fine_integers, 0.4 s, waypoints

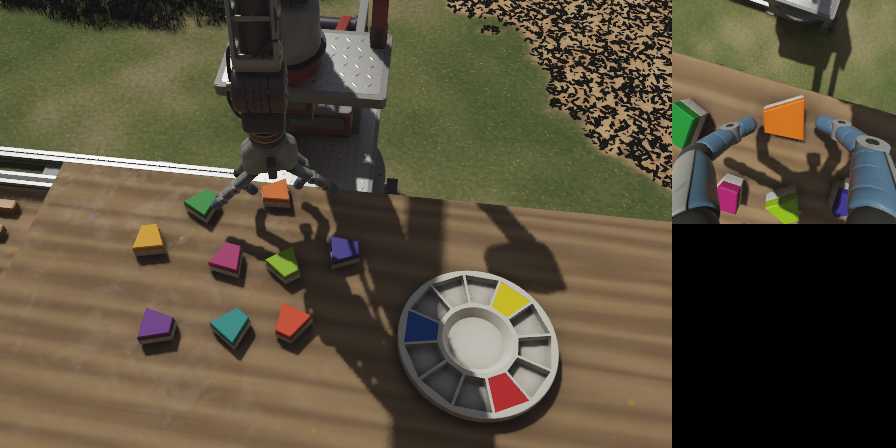R 607 38 879, 0 0 -100, -29 96 0, 64, tips 18 -37 145, 18 43 147, -18 103 128, -18 -104 128. Camera 1249 227 1716, -57 -7 -82, -12 99 0
60728,3849,87884,-4568,31080,31,6375,1842,-3696,14495,1842,4278,14685,-1842,10347,12825,-1842,-10372,12808

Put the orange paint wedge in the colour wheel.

60717,3765,86736,-4563,31072,30,6335,1842,-3736,14496,1842,4243,14684,-1842,10417,12753,-1842,-10382,12799
